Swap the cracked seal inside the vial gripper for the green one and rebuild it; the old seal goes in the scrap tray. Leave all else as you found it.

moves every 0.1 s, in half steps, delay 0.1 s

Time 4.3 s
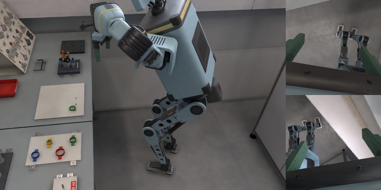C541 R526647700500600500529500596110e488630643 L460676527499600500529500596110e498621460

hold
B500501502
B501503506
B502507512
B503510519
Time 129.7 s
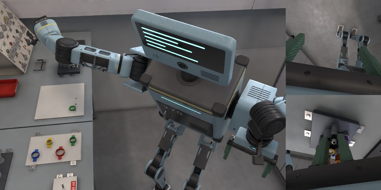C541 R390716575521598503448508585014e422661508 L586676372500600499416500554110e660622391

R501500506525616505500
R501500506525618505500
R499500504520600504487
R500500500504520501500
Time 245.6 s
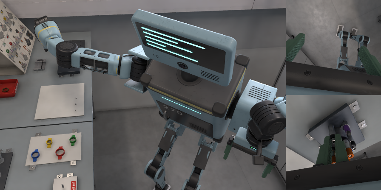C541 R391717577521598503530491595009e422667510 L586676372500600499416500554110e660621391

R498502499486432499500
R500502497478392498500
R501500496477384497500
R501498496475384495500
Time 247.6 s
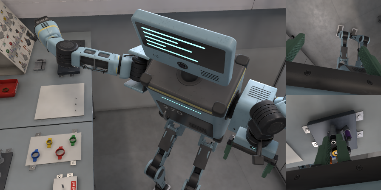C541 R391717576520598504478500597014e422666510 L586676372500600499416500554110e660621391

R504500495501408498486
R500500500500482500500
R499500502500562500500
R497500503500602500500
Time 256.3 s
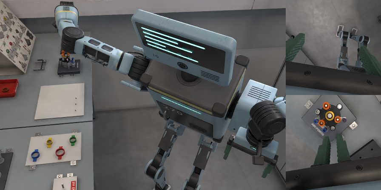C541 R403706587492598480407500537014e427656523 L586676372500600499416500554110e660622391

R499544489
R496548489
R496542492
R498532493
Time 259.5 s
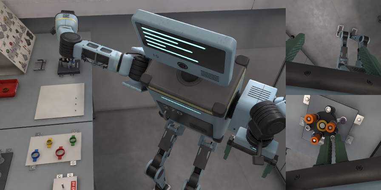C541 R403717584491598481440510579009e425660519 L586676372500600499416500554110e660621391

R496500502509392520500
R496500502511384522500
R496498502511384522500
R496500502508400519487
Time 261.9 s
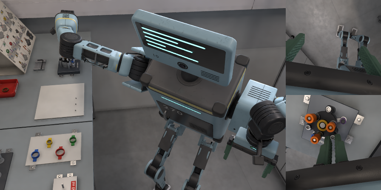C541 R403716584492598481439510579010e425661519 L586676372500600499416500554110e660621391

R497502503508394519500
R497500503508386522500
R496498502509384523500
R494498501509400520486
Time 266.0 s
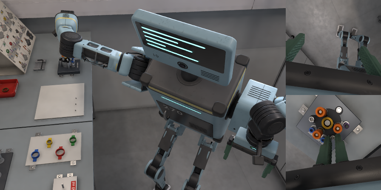C541 R402717585491598481416503554009e425660519 L586676372500600499416500554110e660621391

R503500500498512496505
R499500502505430512500
R496500502508390522500
R494500501508384522500
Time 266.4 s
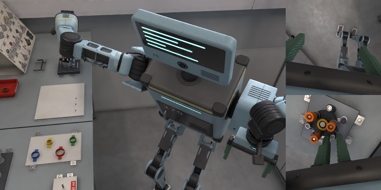C541 R403717585492598481423506564014e425660519 L586676372500600499416500554110e660621391

R494500501508384522500
R494500501508400519486
R500500500502482504500
R504500501496568486500
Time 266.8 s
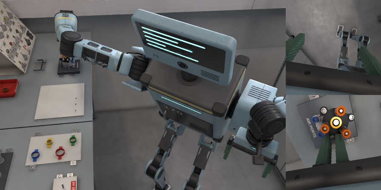C541 R401717585492598480402490486009e425660520 L586676372500600499416500554110e660621391

R506502499492608478500
R507502498492616478500
R505500497491616477500
R505500497491600480515
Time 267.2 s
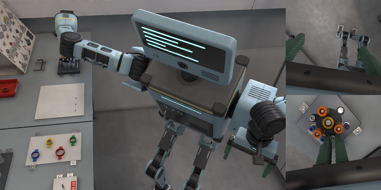C541 R402717585492598481413502550009e425660519 L586676372500600499416500554110e660621391

R503500500498520496505
R497500503505432512500
R496500502508390519500
R496500502508384522500
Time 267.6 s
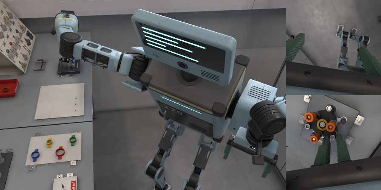C541 R403717585492598481423506564014e425660519 L586676372500600499416500554110e660621391

R496500502509384523500
R496500499508400519486
R498500499502480504500
R504500498495568488500
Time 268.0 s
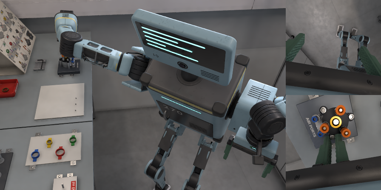C541 R401717585492598481402490486009e425660520 L586676372500600499416500554110e660621391

R507500498491610480500
R507500498491618477500
R505500497491618477500
R504500495491600480515
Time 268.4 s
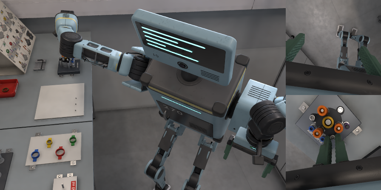C541 R402717585492598481413502550009e425660519 L586676372500600499416500554110e660621391

R501500498497518495505
R497502503504432511500
R496502502508390519500
R496500502509384523500
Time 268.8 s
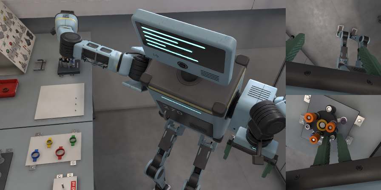C541 R402717585492598481423507564014e425661519 L586676372500600499416500554110e660621391

R497498500509384523500
R497498500508400519486
R497500500502480504500
R504502501495568488500
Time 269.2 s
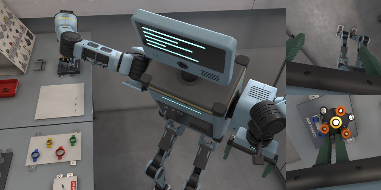C541 R401717585492598481401490486009e425660520 L586676372500600499416500554110e661621391

R506500499491608480500
R507500498491616477500
R505500497491616477500
R505500497492600481515
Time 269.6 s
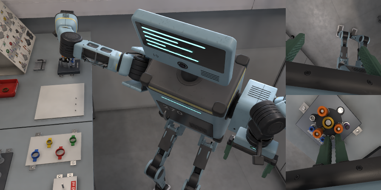C541 R402717585492598481413503550009e425661519 L586676372500600499416500554110e660621391

R503500500498518496505
R497500503504432511500
R496500502508390519500
R496500502511384522500
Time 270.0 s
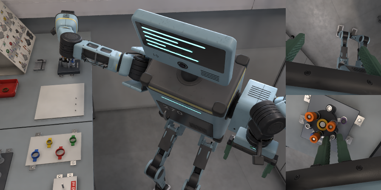C541 R403717585492598481423506564014e425661519 L586676372500600499416500554110e660621391

R494500501509384523500
R496500499508400519486
R500500500502480504500
R504502501495568488500
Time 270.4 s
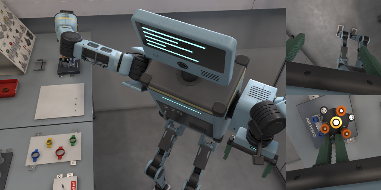C541 R401717585492598481402489486009e425660520 L586676372500600499416500554110e660621391

R506502499491610480500
R507502498491618477500
R505500497491616477500
R505500497491600480514
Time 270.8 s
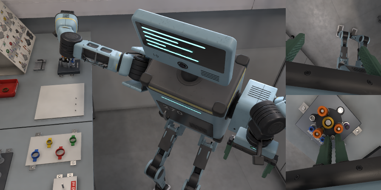C541 R402717585491598481413502550009e425661519 L586676372500600499416500554110e660621391

R503500500497518495505
R497500503504432511500
R496500502509392520500
R496500502511384522500
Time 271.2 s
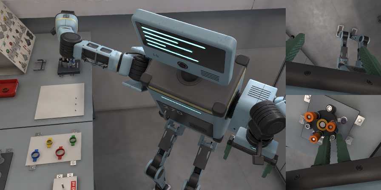C541 R403717585492598480423506564014e425661519 L586676372500600499416500554110e660621391

R494500501511382522500
R496498502508398519486
R500500500500482503500
R504500501495568488500
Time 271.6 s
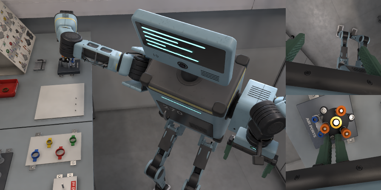C541 R401717585492598481402489486009e425660520 L586676372500600499416500554110e661621391

R506500499491608480500
R507500498491616477500
R505500497491618477500
R505500497492600478514
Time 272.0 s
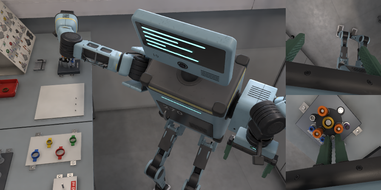C541 R402717585492598481413502550009e425661519 L586676372500600499416500554110e660621391

R501500498497520495505
R499502502505432512500
R496502502509390520500
R496500502508384522500
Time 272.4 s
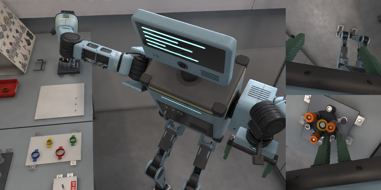C541 R403717585492598481423506564014e425661519 L586676372500600499416500554110e660621391

R496498502508384522500
R496498502508398519487e504488501
R498500499503476505500
R504500498496560489500
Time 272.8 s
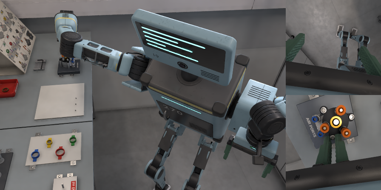C541 R401717585493598481402490486009e425660520 L586676372500600499416500554110e660621391

R506500499492598481500
R507502498491606480500
R505502497491606480500
R505500497491598480500
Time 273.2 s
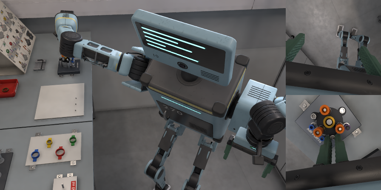C541 R402717585492598481410501543009e425660519 L586676372500600499416500554110e660621391

R503500497495562488500
hold
R500500500500502497500
hold
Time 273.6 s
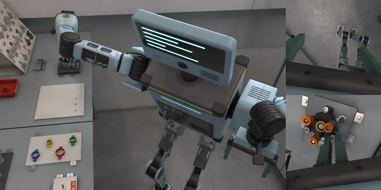C541 R403717585491598481440510579008e425660519 L586676372500600499416500554110e660621391

hold
R499500502502456507514
R497502500504412517505
R496502502506396521500
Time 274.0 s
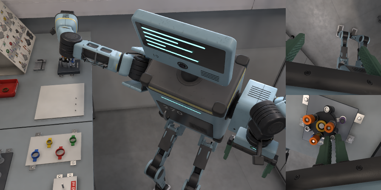C541 R403717585493598481430508571017e425660519 L586676372500600499416500554110e660621391

R496500502509396520500
R496498502509396520500
R496498499506410518487
R500500500500488503500
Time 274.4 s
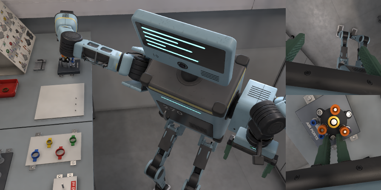C541 R402717585492598481400492500013e425660520 L586676372500600499416500554110e660621391

R506502499496570486500
R506502499492610478500
R507502498491618477500
R505502497491618477500
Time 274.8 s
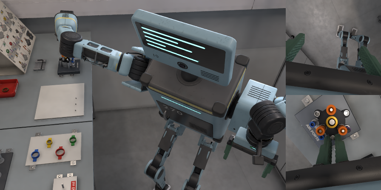C541 R402717585492598481404498529009e425660519 L586676372500600499416500554110e660621391

R505500497491600480514
R501500498498518496505
R499502502505432512500
R496500502508392519500
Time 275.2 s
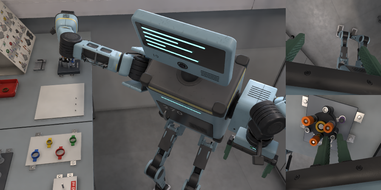C541 R403717585492598481436509576022e425660519 L586676372500600499416500554110e660621391

R496500502509384520500
R496500502509382523500
R494498501508400519487
R500498500502482504500
